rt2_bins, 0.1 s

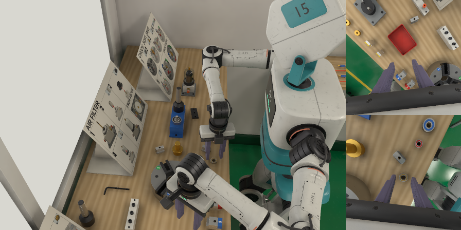R 318 38 40, 0 0 -100, -97 -24 0, 44. L 390 412 188, 0 0 -100, 86 -52 0, 50. Base. Camera 365 896 1105, 10 -71 -70, -99 -13 -1

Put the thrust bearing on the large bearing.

0 128 128 126 128 128 128 167 128 128 128 128 128 128 155 128 128 128
